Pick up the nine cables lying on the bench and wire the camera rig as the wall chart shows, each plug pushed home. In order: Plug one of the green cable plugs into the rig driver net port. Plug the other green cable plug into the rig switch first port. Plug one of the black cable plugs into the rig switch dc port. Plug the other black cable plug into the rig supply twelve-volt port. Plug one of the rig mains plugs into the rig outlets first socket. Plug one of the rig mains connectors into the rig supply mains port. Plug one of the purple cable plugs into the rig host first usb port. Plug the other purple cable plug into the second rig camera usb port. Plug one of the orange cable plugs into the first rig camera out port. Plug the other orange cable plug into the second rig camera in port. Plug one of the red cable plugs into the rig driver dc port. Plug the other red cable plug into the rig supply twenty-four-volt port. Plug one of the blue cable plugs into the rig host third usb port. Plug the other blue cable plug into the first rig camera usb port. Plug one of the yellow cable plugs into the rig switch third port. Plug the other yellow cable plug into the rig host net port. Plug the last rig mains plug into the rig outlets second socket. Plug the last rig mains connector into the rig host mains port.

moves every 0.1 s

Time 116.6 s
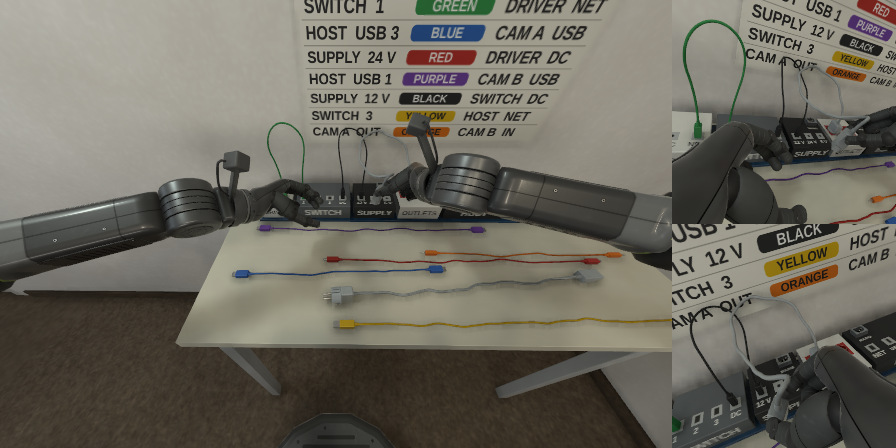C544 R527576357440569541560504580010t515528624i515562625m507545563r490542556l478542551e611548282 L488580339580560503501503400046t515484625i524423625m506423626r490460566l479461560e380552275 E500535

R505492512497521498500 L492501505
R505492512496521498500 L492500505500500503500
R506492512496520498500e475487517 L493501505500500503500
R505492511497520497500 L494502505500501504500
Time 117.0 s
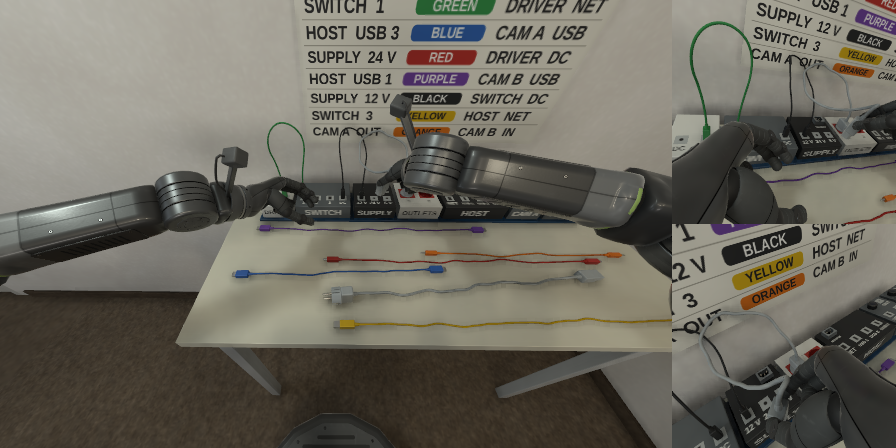C544 R530574362455572552580506560010t515528624i515562625m507545563r490542556l478542551e602545289 L485580342578563502500503400046t515484625i524423625m506423625r490460566l479461560e379551275 E500535

R505492511497520497500 L494502505500501504500
R505493511497521498500 L494501506500500503500
R506492511497521498500 L494501506499500503500
R505492510497521498500 L494502506499500503500
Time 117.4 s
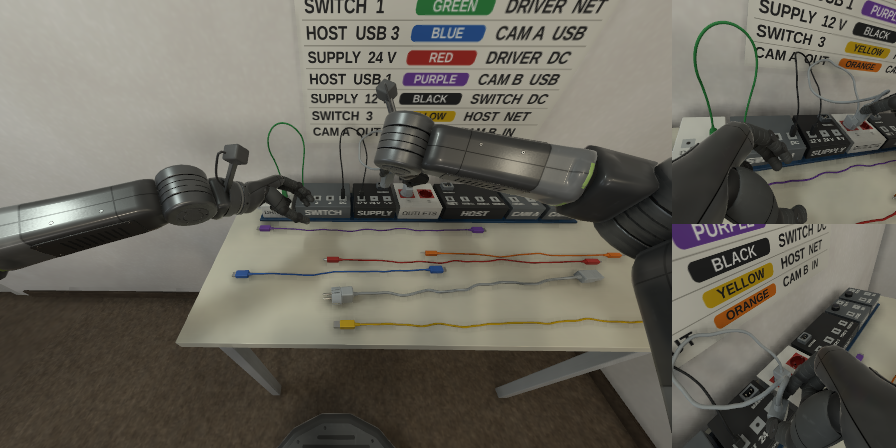C544 R533571367473576559593505536010t515528624i515562625m507545563r490542556l478542551e592541294 L482582344575566501499502400046t515484625i524423625m506423625r490460566l479461560e380550275 E500535

R505492510496520497500e468491513 L494502506500500503500e502493501
R504492511496520498500i506471487r500501500e467491512 L494501505500500503500e502494501
R505492513497520498500e467492510 L493500505500500503500
R506493516498519498500 L493502506499500503500
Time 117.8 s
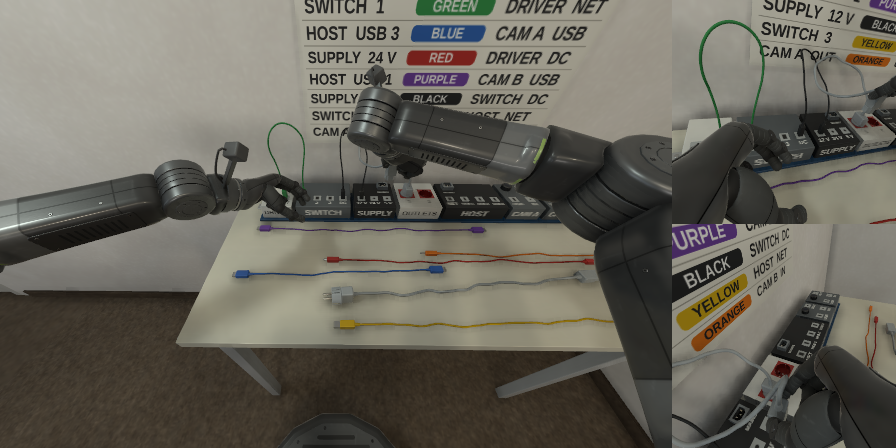C544 R535569371491579560599504510010t515529624i515562625m507545563r490543556l478542551e580538299 L479583347572569501499502400046t515484625i524423625m506423625r490460566l479461560e380548275 E500535

R506496524498514498500 L492502507
R505500532499509499500 L491503507500500502500
R504503539 L489503508
R502505541 L490503509
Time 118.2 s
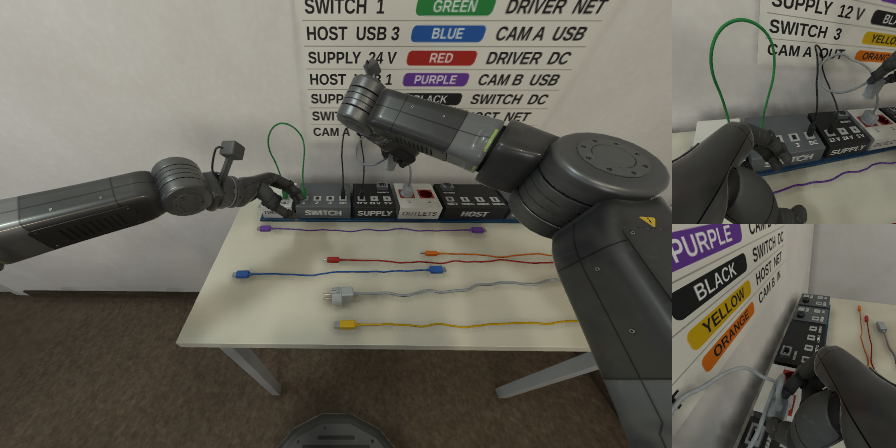C544 R537569384499581559600503498010t515529624i515562625m507545563r490543556l478542551e568539302 L475585350571571500499501400046t515484625i524423625m506423626r490460566l479461560e380548274 E500535

R502508536 L491502508
R501511527 L494501505
R501515514 L497500502
R501517505
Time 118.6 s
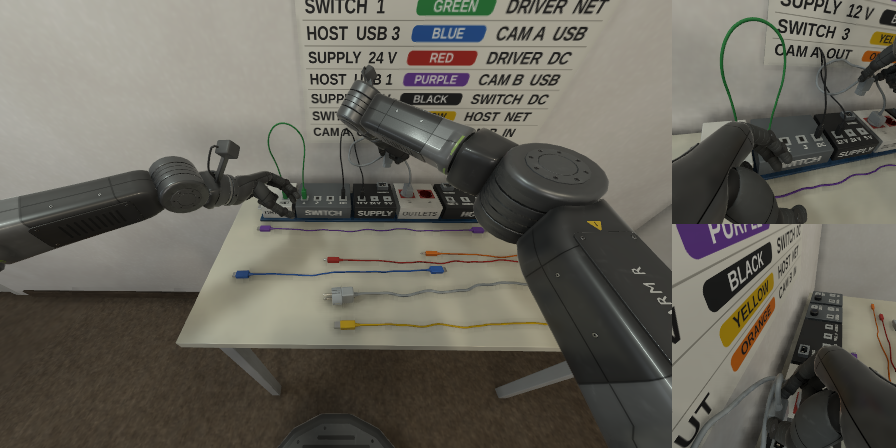C544 R537575394499580559600502499010t515529624i515562625m507545563r490543556l478542551e558542303 L473585352571571500499501400046t515484625i524423625m506423625r490460566l479461560e380548274 E500535

R501520500e499509502
R500521500e498508501
R499521500
R499519499
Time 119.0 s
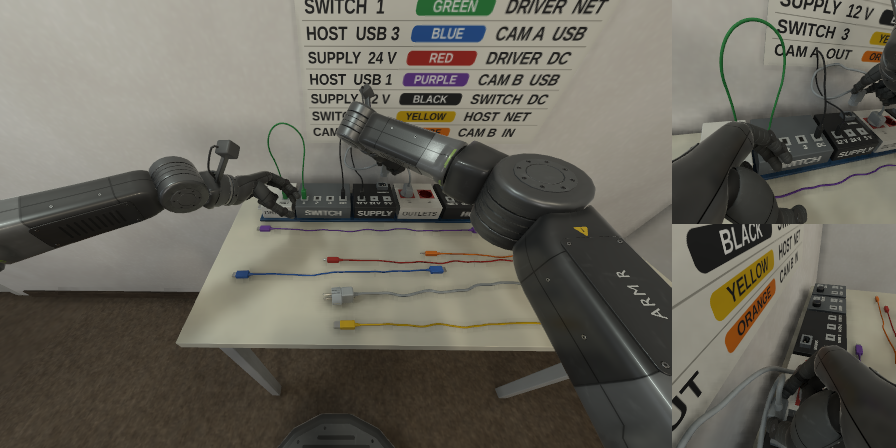C544 R536583394499580560600503499010t515529624i515562625m507545563r490543556l478542551e558546304 L473585352571571500499501400046t515484625i524423625m506423625r490460566l479461560e380548274 E500535

R501515499
R502510499
R502505499
Rt503532487i506467485
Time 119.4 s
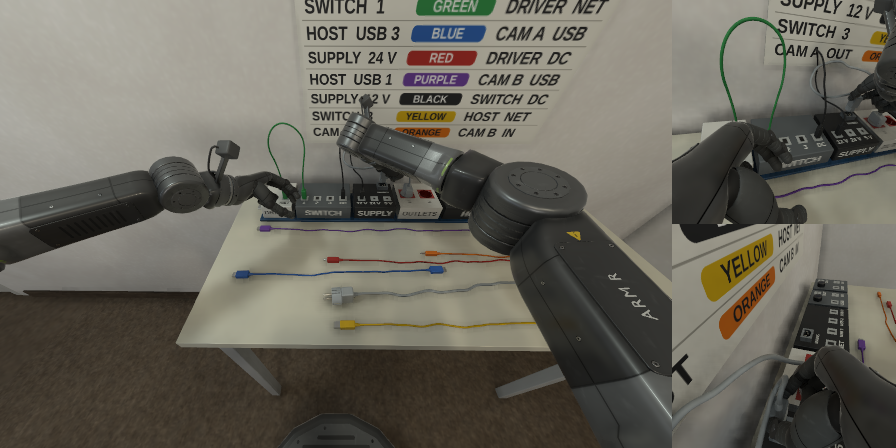C544 R536587394499580560600503499010t515529624i515562625m507545563r490543556l478542551e558548304 L473586352571571500499501400046t515484625i524423625m506423625r490460566l479461560e380548274 E500535

hold
hold
R501499499
Rt505533487i506466484
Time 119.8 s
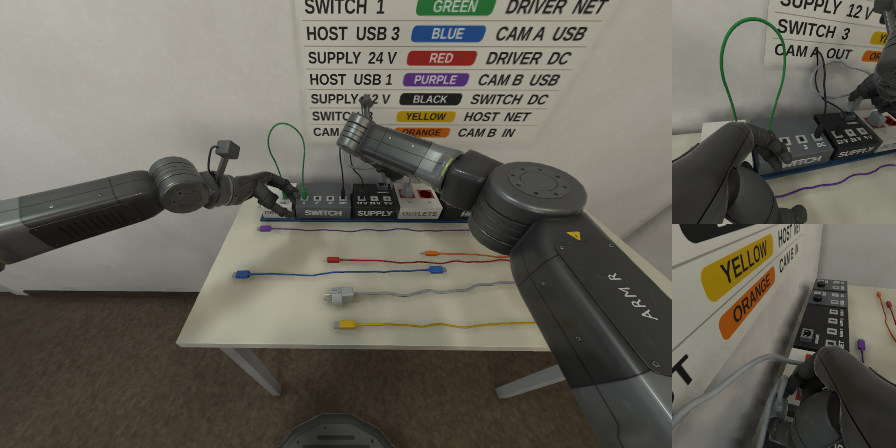C544 R536587394499580560600503499009t513529624i516562626m507545563r490543556l478542551e558548304 L473586352571571500499501400046t515484625i524423625m506423625r490460566l479461560e380548274 E500535

R502499499 L502499498
hold
hold
hold
R501499499498502500500
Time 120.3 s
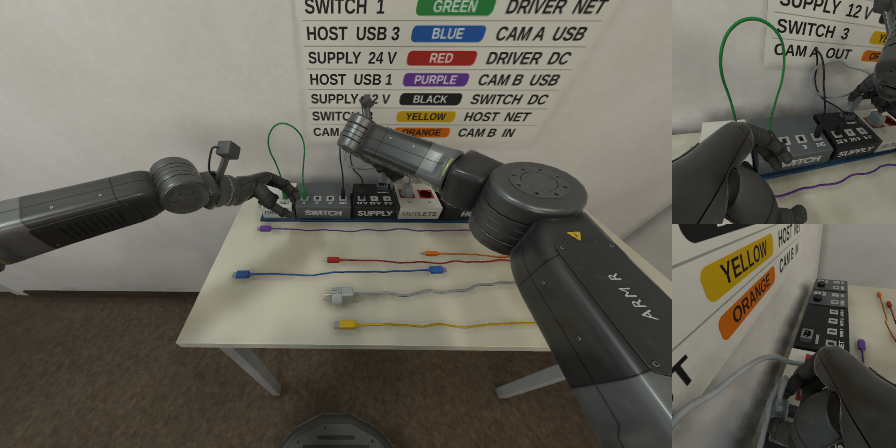C544 R537587394499580560600503499009t513529624i515562626m507545563r490543556l478542551e559548304 L473586352571571500499501400046t515484625i524423625m506423625r490460566l479461560e380548274 E500535

R500500499497505500500
R498500499496507500500
R498501498495508500500
R499501498496506500500
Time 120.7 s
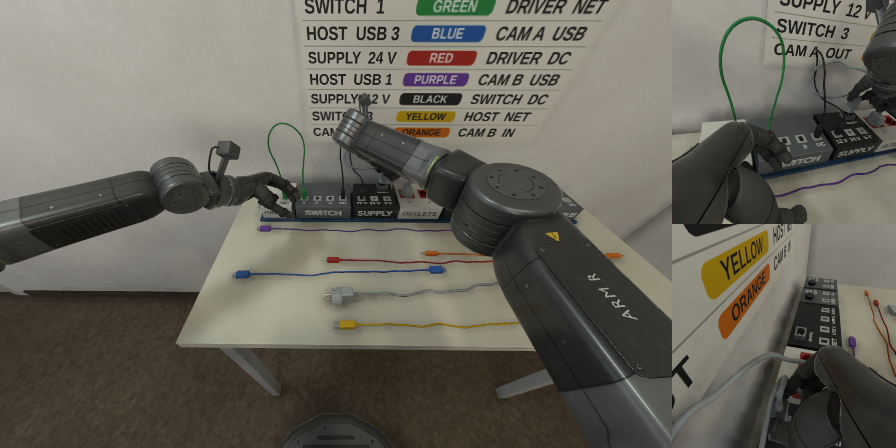C544 R536587394503583555600502491009t513529624i515562626m507545563r490543556l478542551e550549304 L473586352571571500499501400046t515484625i524423625m506423626r490460566l479461560e380548274 E500535

R501502498498504500500
hold
hold
R501499498
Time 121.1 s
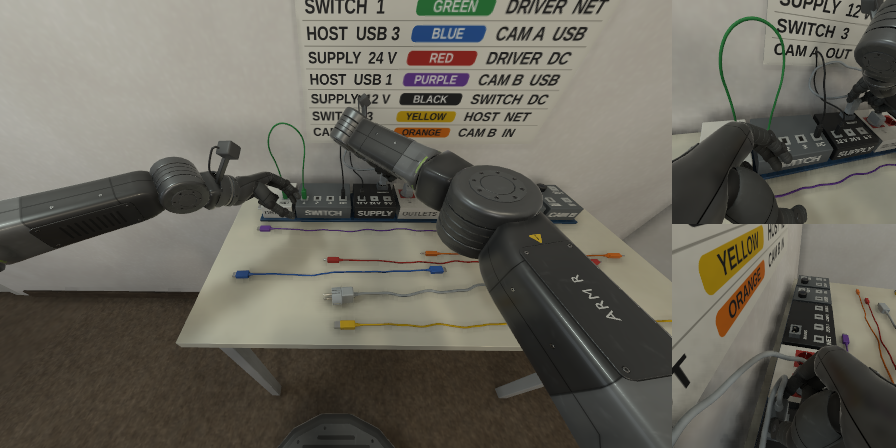C544 R536588394505584554599502487009t513529624i515562626m507545563r490543556l478542551e547549304 L473586352571571500499501400046t515484625i524423625m506423626r490460566l479461560e380548274 E500535

hold
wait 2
R501499499500498499500
R501499498501496499500
R500499498502495499500
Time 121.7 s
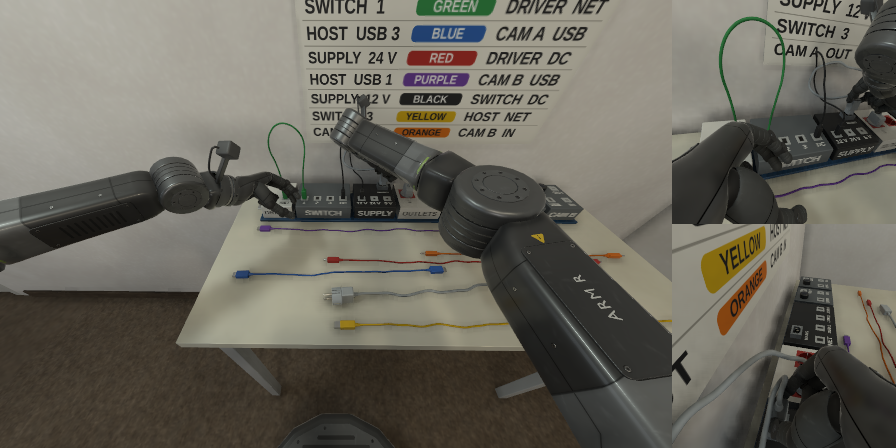C544 R536588394504584554599501490009t513529624i515562626m507545563r490543556l478542551e549549304 L473586352571571500499501400046t515484625i524423625m506423626r490460566l479461560e380548274 E500535

R501499497502496500500
R500499498502497500500
hold
hold
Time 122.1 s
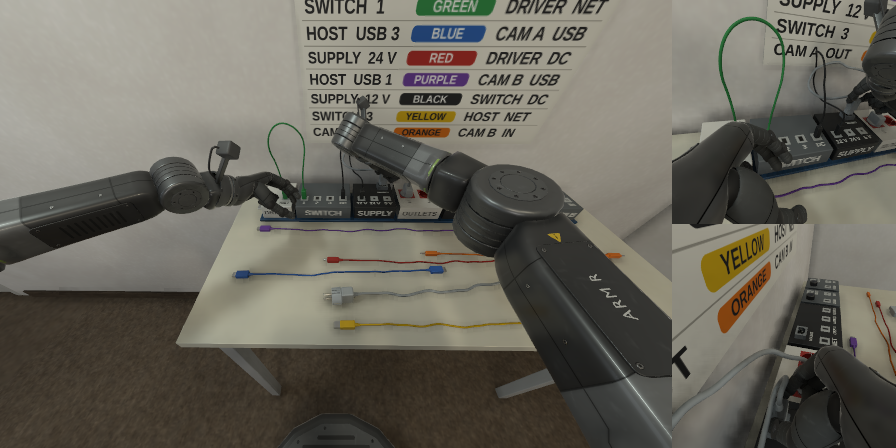C544 R536588394502582556600501494009t514529624i515562626m507545563r490543556l478542551e553549304 L473586352571571500499501400046t515484625i524423625m506423626r490460566l479461560e380548274 E500535

hold
hold
R501499498499500500500
R501500498
R501501499
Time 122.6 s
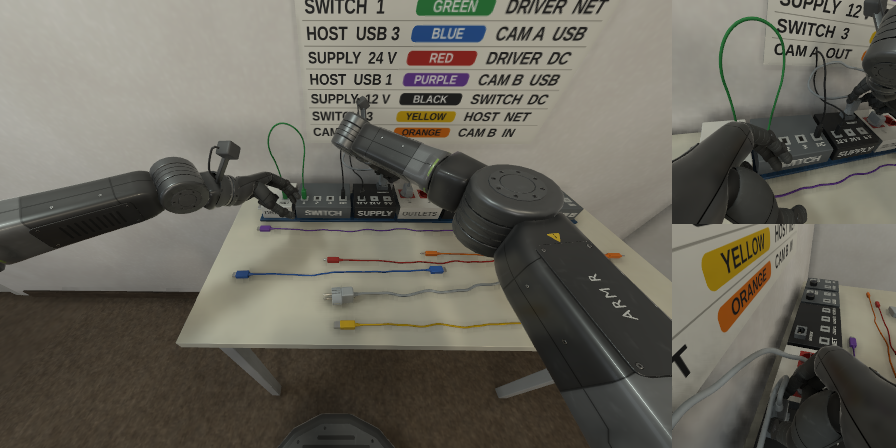C544 R536589394502583556600501494009t514529624i515562626m507545563r490543556l478542551e553549304 L473586352571571500499501400046t515484625i524423625m506423625r490460566l479461560e380548274 E500535

R501503499
R501503499
R501503499
R501502499500500501500
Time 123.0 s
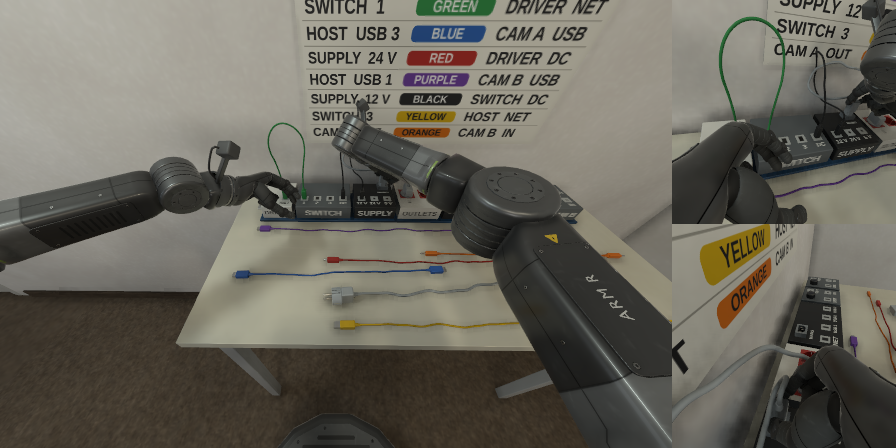C544 R536590394502583556600501494009t514529624i515562626m507545563r490543556l478542551e553550304 L473586352571571500499501400046t515484625i524423625m506423626r490460566l479461560e380548274 E500535

R501502498
hold
hold
hold
R500503499
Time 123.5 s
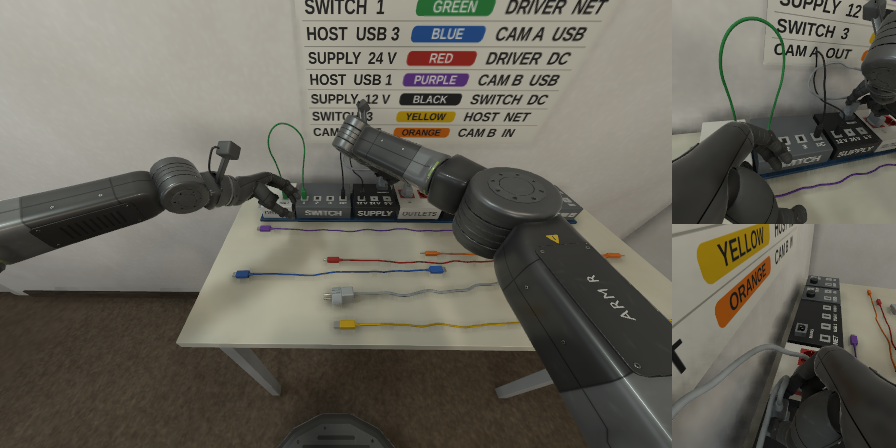C544 R536590394502583556600502494009t514529624i515562626m507545563r490543556l478542551e553550305 L473586352571571500499501400046t515484625i524423625m506423625r490460566l479461560e380548274 E500535

R500504499499500500500
R500506499
R500508499
R500511499
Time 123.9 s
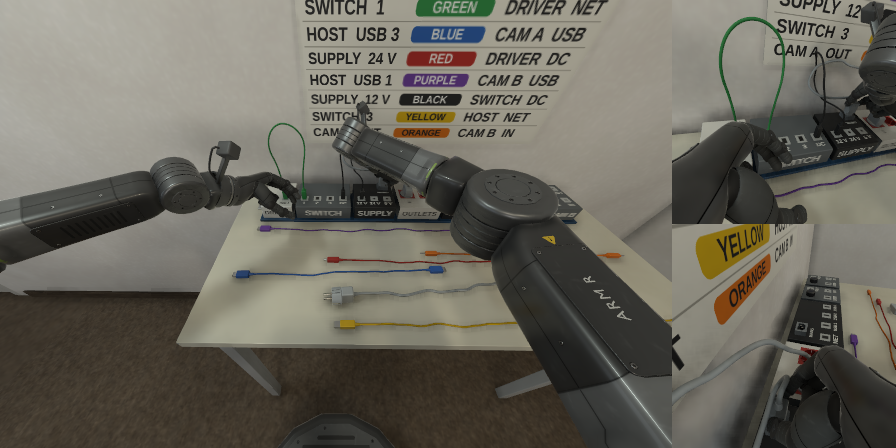C544 R536591394502583556600501494009t515529624i515562626m507545563r490543556l478542551e553551305 L473586352571571500499501400046t515484625i524423625m506423626r490460566l479461560e380549275 E500535

R500513498499500500500
R500515498
R500516499498500500500
R500516500
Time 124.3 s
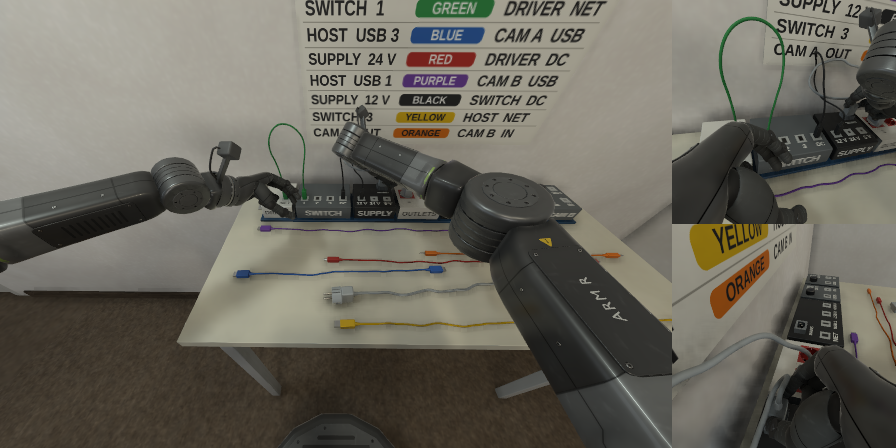C544 R536593394503583556600501494009t516529624i515562626m507545563r490543556l478542551e553552305 L473586353571571500499501400046t515484625i524423625m506423625r490460566l479461560e380549275 E500535

R500515499
R500515499
hold
hold
R500512500t501518495i503482494 L501497498
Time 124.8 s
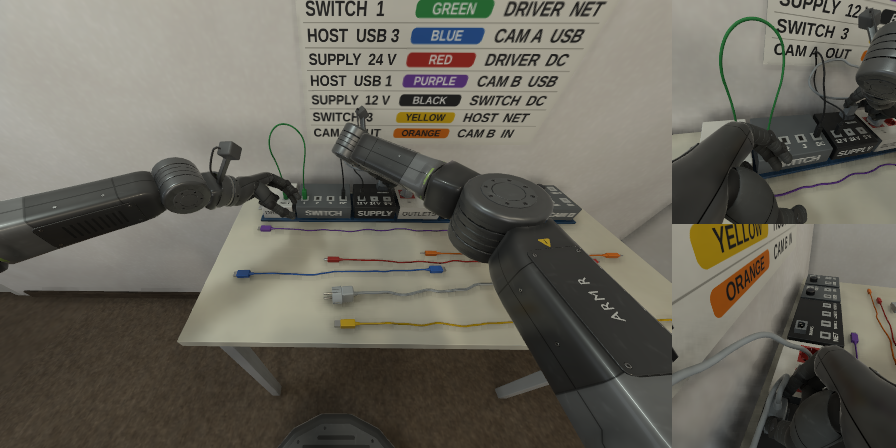C544 R536593395503583556600501494009t517529624i515562626m507545563r490543556l478542551e553553306 L473586353571571500499501400046t515484625i524423625m506423625r490460566l479461560e380549276 E500535

R501509500t499500500i500499500 L502495494
R501505500t500499500i500501500 L501493489
R501501500t500499500i500501500 L501492486
R500493499t500499500i500502500 L500489483
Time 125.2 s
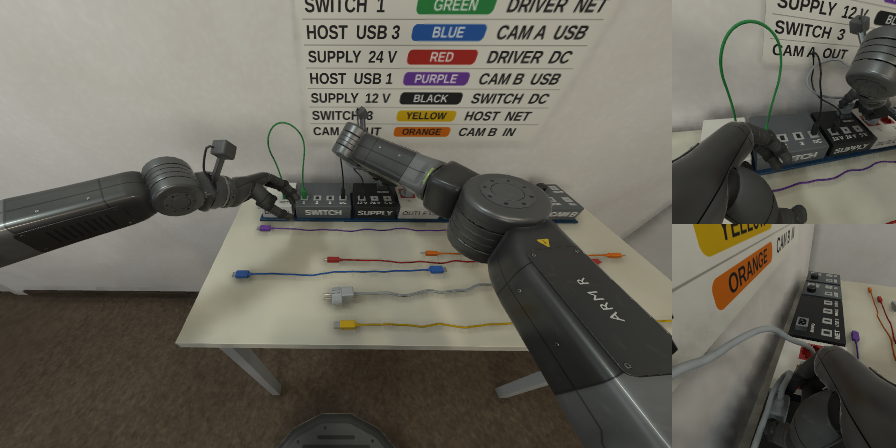C545 R536594394502584554600501494013t517526624i515565626m507545563r490543556l478542551e552553304 L473583348571571500500501400046t515484625i524423625m506423625r490460566l479461560e378548272 E500535

R500491496t500498500i499502500 L501488481
R500488493t499492500i499509499m500498503r500498503l500499503 L501489481
R501484491t499489500i500513499m500499503r500499503e507489500 L501492483
R502477490t499493500i500510499m500499507r500498507l501498506e510484499 L501493486e496495493
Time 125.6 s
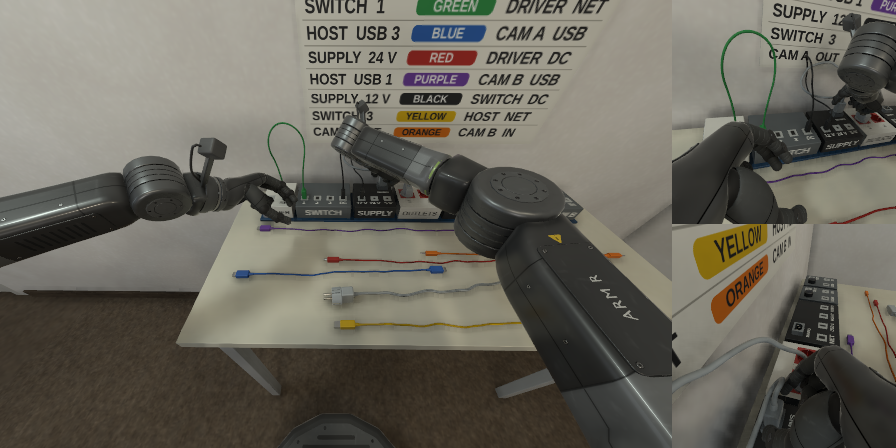C545 R536589392502584555600501494026t516518624i515575626m507544566r490542559l478541553e554550304 L473580341571571501500501400046t515484625i524423625m506423625r490460566l479461560e376547269 E500535

R503471488i500504500m499500506l501499503 L500495490
R501462488m499500506r500500504 L501496494
R501456488499499500500i500499500m500500505r500500502l500500502
R499457486499497500500m500500503r500500502l500500503
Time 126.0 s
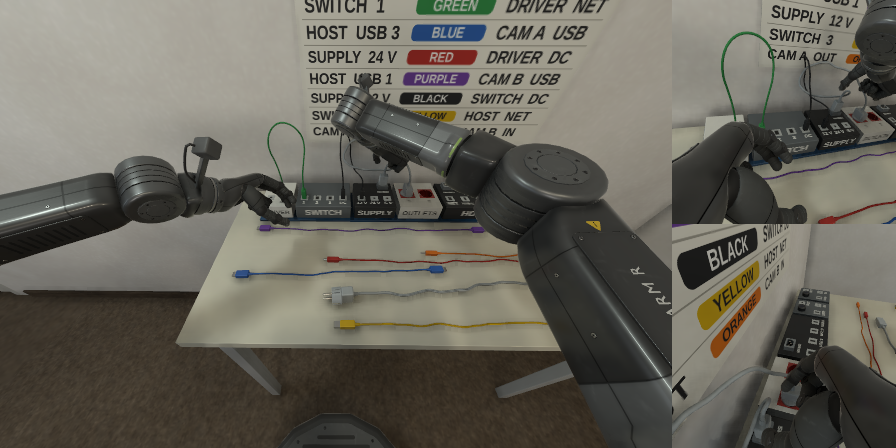C545 R536574387502584554600501495028t515517624i515577626m506544573r490541564l478540557e558542304 L473579339571571500499501400046t515484625i524423625m506423625r490460566l479461560e375546267 E500535

R500465480500493500500l500500502
R502479473500488500500l500500502e539486492
R503489465500483500500r500499501e549491490
R503496461500481500500e549495488
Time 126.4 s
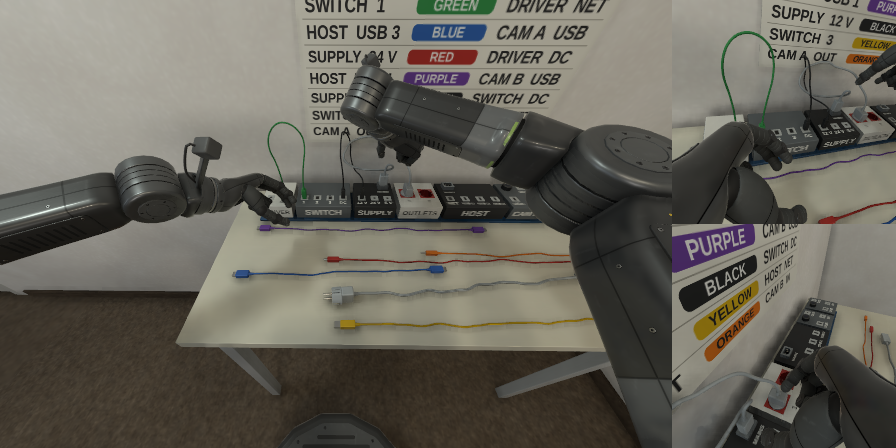C545 R536567377493584554599501512028t515517624i515576625m506544574r490540566l478539559e571536301 L473579339571571500499501400046t515484625i524423625m506423625r490460566l479461560e375546267 E500535

R501499459500480501500e547499486
R501499459499479501500l501500500
R502499461499479500500
R503498461499479500500
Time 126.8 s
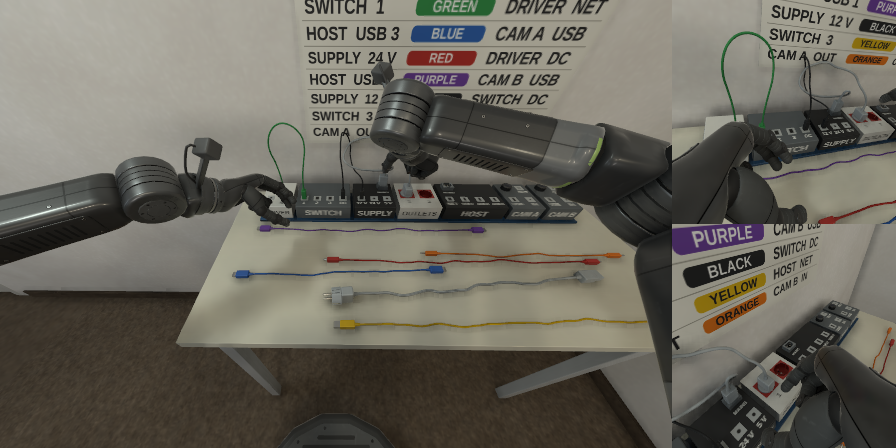C544 R535567362479584550592501538028t515517624i515576625m506544574r490540566l479539559e589536295 L473579340571571500499501400046t515484625i524423625m506423625r490460566l479461560e375546267 E500535

R503497461500479500500
R501497461499479500500e534500479
R500498462499480500500e531501479
R500498463499480500500e531501477
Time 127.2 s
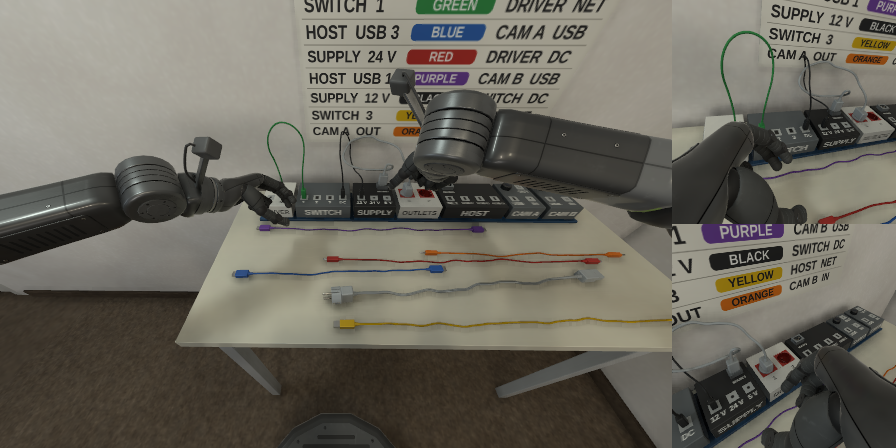C544 R535566347466584542578501562028t515517624i515576625m506544574r490540566l479539559e602537287 L473579340571571500499501400046t515484625i524423625m506423625r490460566l479461560e375546267 E500535

R502498464500480501500
R503498470500484500500
R502498477500488500500
R501497487500493500500
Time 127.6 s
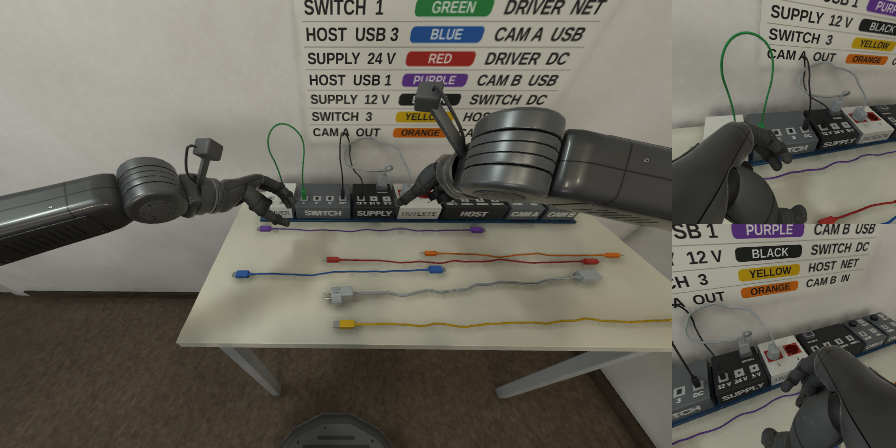C544 R535565337458584535564500577028t515517624i515576625m506544574r490540566l479539559e612539279 L473579340571571500499501400046t515484625i524423625m506423625r490460566l479461560e374546268 E500535

R500498495
hold
hold
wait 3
Lt500503500i499496501m500504498
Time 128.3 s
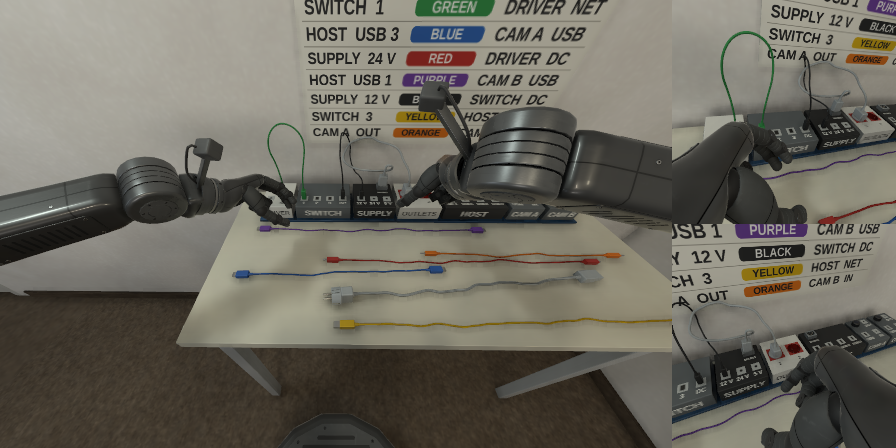C544 R535565336457584534563501577028t515517624i515576625m506544574r490540566l479539559e613539278 L473579340571571500499501400046t515484625i524423625m506423625r490460566l479461560e375546268 E500535

Lt500511501i497486501m499520487
Lt499521500i495481500m499528471
Lt500523499i494478498m500528458
Lt500518497i494485497m501514464
